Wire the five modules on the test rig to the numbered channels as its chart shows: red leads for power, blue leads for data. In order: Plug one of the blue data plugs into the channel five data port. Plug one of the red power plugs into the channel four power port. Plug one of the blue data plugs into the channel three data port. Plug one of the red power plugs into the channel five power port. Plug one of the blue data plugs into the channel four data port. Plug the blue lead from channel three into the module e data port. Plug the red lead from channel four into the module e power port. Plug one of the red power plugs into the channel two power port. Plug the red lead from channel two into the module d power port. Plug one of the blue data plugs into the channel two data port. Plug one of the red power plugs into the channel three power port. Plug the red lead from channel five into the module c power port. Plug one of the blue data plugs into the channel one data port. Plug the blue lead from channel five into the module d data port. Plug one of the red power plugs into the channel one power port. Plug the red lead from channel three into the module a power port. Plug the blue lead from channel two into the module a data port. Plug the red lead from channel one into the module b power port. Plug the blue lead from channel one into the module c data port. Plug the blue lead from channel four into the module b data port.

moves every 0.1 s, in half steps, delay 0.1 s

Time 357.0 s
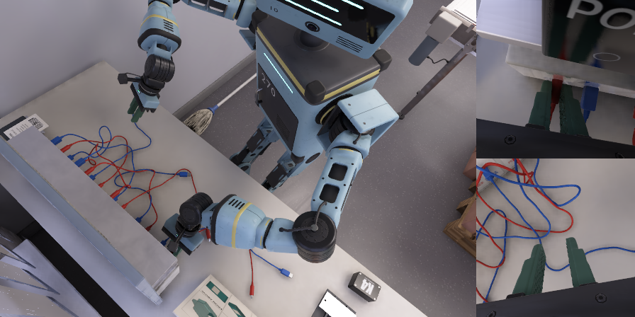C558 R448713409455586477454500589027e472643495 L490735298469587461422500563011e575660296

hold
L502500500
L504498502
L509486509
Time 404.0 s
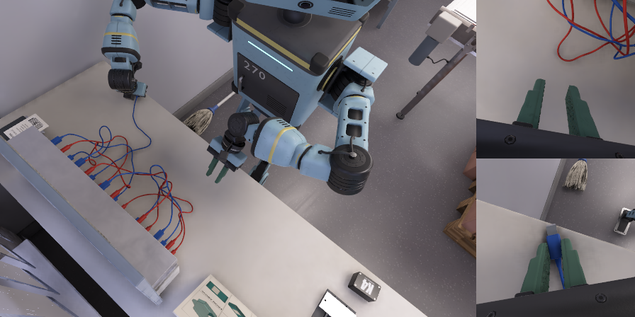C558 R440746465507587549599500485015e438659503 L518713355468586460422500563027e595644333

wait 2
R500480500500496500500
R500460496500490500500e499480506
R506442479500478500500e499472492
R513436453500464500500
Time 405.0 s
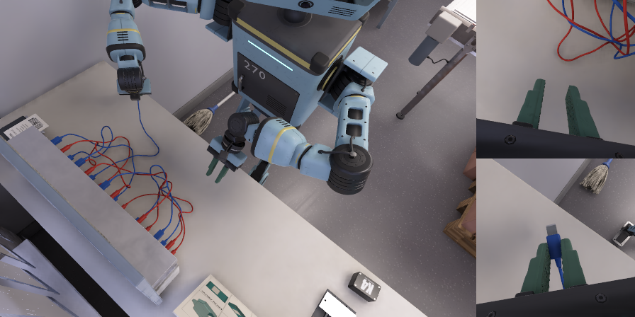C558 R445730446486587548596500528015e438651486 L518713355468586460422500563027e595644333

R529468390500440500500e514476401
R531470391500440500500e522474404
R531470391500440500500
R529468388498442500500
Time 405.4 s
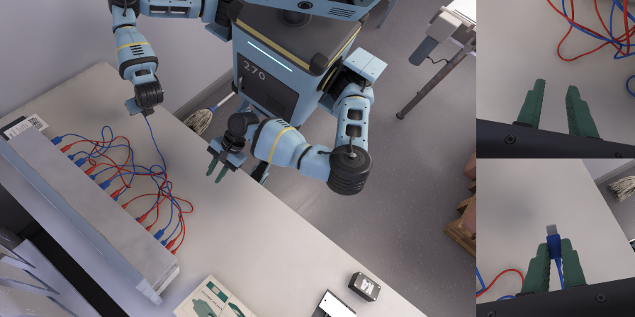C558 R451723423466587537574500567015e442646465 L518713355468586460422500563027e595644333

R529472390500440500500
R529468390500440500500
R529466388498440500500
R529468390498440500500
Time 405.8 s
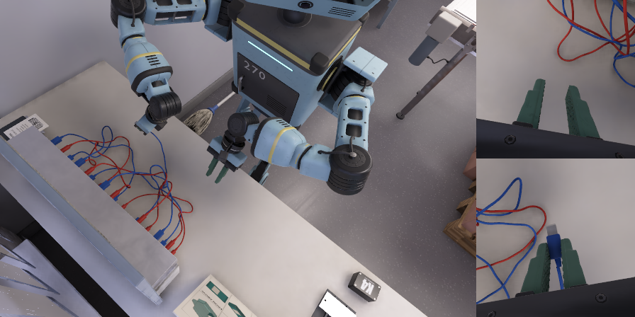C558 R457716399454587519538500593015e449643450 L518713355468586460422500563027e595644333

R529470392500440500500
R529470390500440500500
R529470390498440500500e534482457
R529468390498440500500
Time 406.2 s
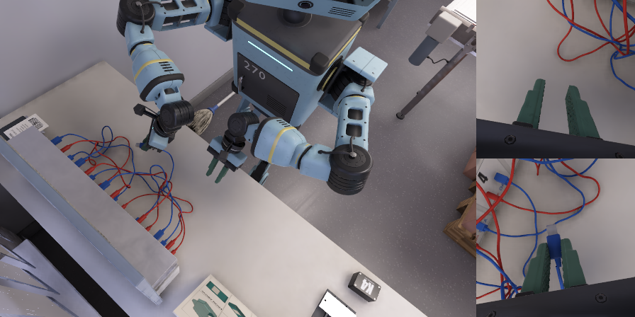C558 R463710375451587497494499600015e457639440 L518713355468586460422500563027e595644333

R527468390498440502500
R527468390498438500500
R525472392500440500500
R521480396500442500500
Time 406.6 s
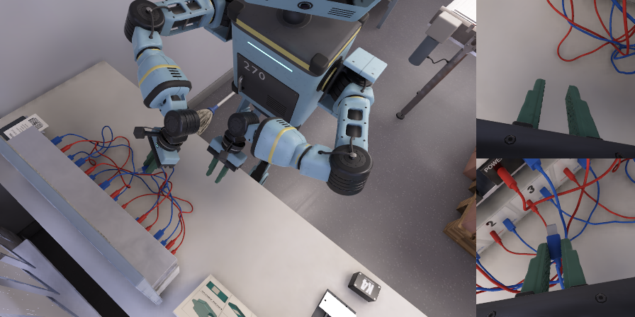C558 R469703351457587476451500587015e465639432 L518713355468586460422500563027e595644333

R505502408498450500500
R487524424498462500500
R479534450498476500500
R481532470498486500500
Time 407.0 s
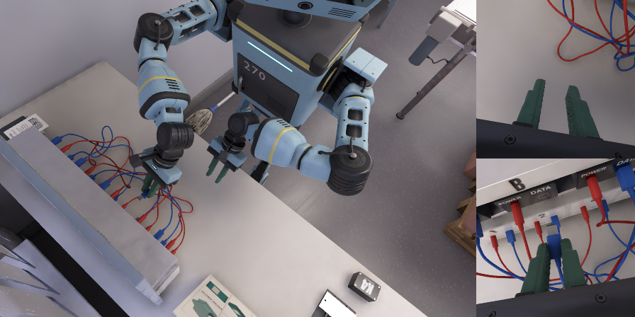C558 R470704333467587463425500566015e470646426 L518713355468586460422500563027e595644333

R487518489
R496508498500498500500
hold
hold
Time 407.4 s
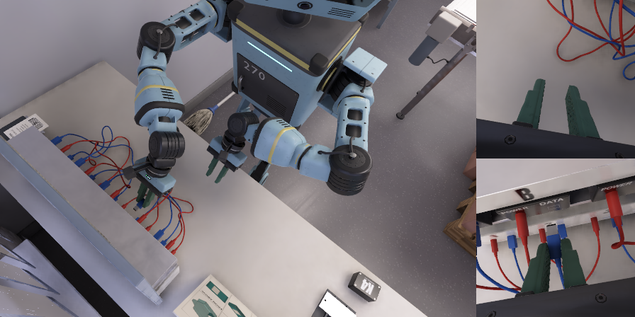C558 R468708330469587461422500563015e470648426 L518713355468586460422500563027e595644333

R498500500
R494500497
R492498497
R490498495
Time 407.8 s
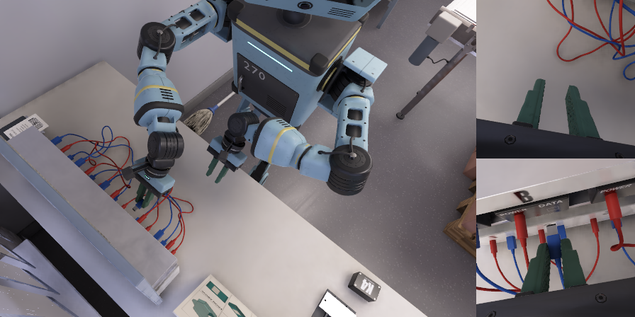C558 R467708330469587461422500563015e470648425 L518713355468586460422500563027e595644333

R488498495
R490498495
R490498495
R490498495
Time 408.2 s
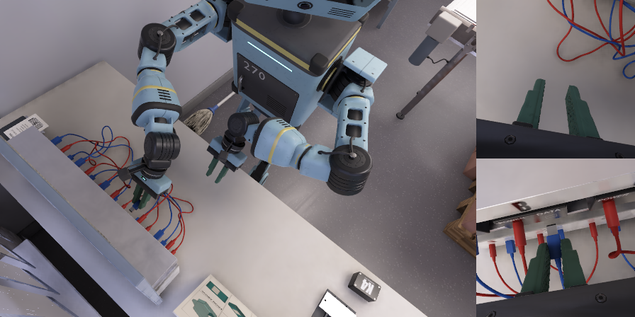C558 R465707329469587461422500563015e471648425 L518713355468586460422500563027e595644333

R491500493
R491500491
R493500491
R493500491
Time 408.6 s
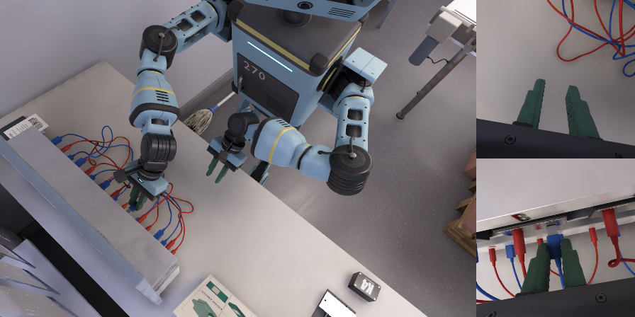C558 R463707327469587461422500563015e472649424 L518713355468586460422500563027e595644333

R493502491
R491502491
R489502489500500502500
R489502489
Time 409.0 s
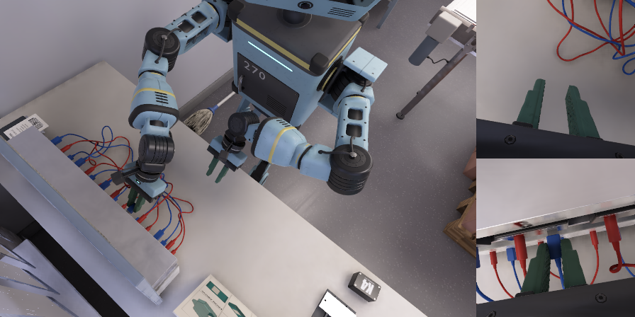C558 R462707326469587461422500563015e474650423 L518713355468586460422500563027e595644333

R487502487
R483502484
R482502480
R484502482
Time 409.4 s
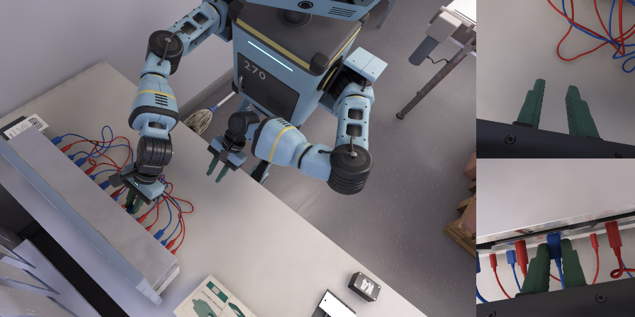C558 R461707325469587463422499563015e477651421 L519713355468586460422500563027e595644333

R498502498498500500500
hold
R498502498498500502500
hold
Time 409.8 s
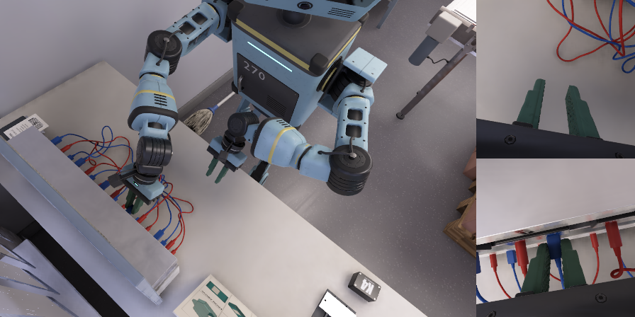C558 R461707325469587462422499563015e475650422 L518713355468586460422500563027e595644333

hold
hold
R498502498
R498502500498498500512
hold
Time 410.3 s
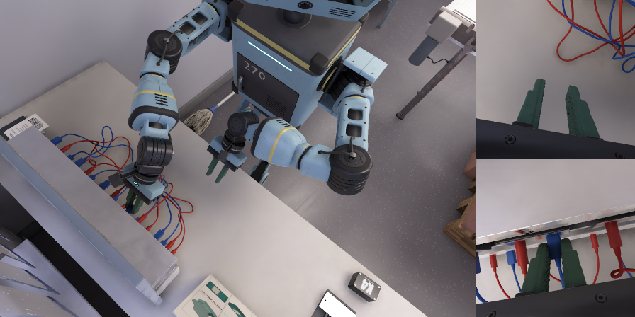C558 R461707325468587462422499563016e475650422 L518713355468586460422500563027e595644333

hold
hold
R504496502
R511484511
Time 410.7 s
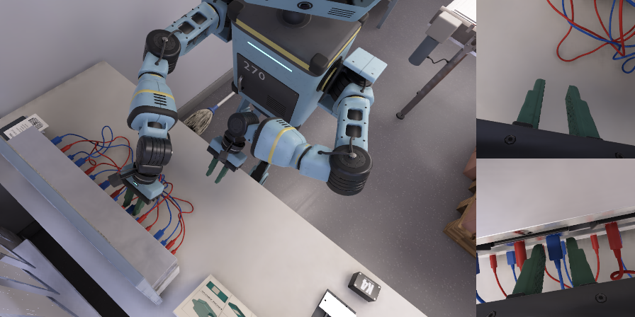C558 R461707325469587461422500562027e474650422 L518713355468586460422500563027e595644333

R516468524500500500505
R524456545
R529452567502500500517
R529460589
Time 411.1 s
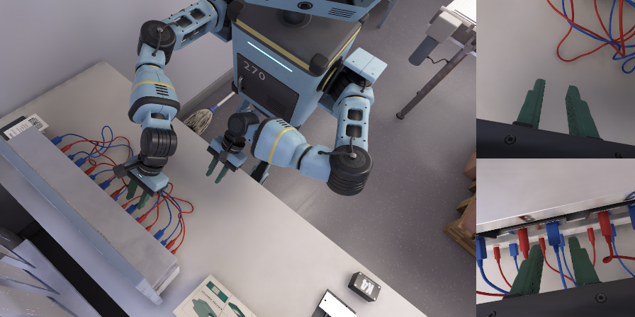C558 R465700332469586461422500562039e466642430 L518713355468586460422500563027e595644333

R528474603500500500511
R523484607
R522486603502502498505
R516490582
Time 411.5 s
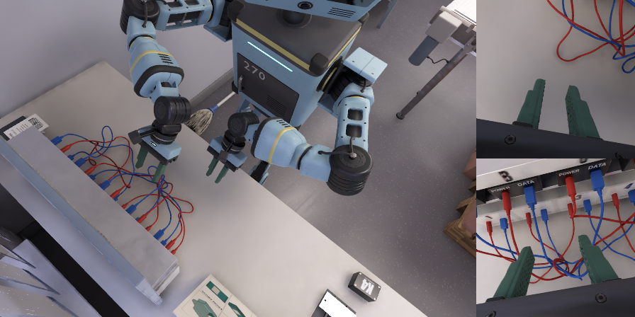C558 R471694354468586460422500562060e455634445 L518713355468586460422500563027e595644333

R512494558502500500500
R507498529
hold
hold
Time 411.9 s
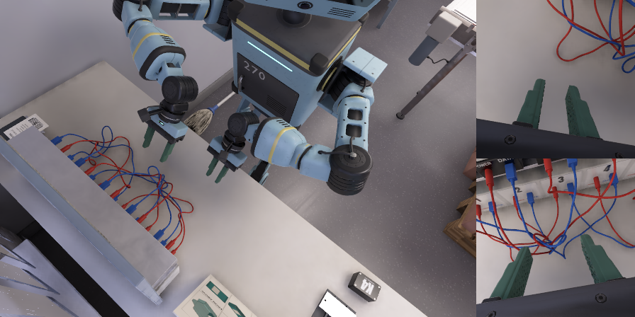C558 R473693364468586461422499562060e452633450 L518713355468586460422500563027e595644333

R500500500
hold
hold
hold
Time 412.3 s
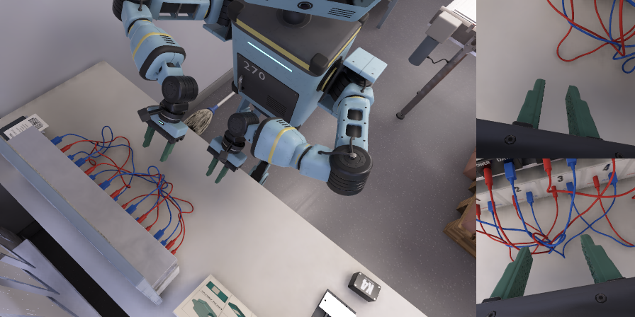C558 R473692364468586461422499563060e452633450 L518713355468586460422500563027e595644333

hold
hold
hold
hold
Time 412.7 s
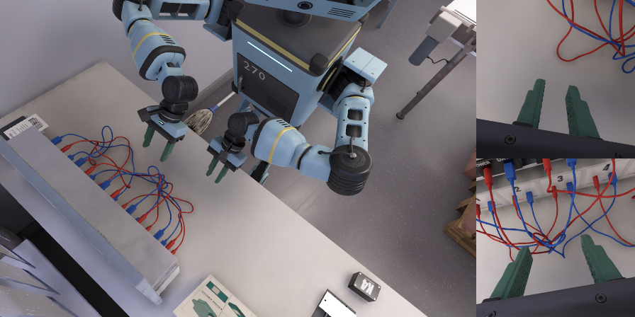C558 R473692364468587461422499563060e452633450 L518713355468586460422500563027e595644333

hold
hold
hold
hold
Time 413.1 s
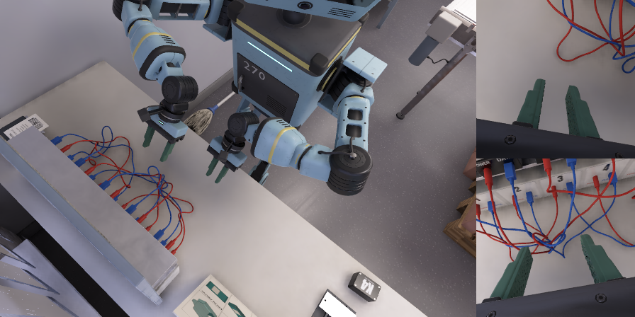C558 R473692364468587461422499563060e452633450 L518713355468586460422500563027e595644333

done
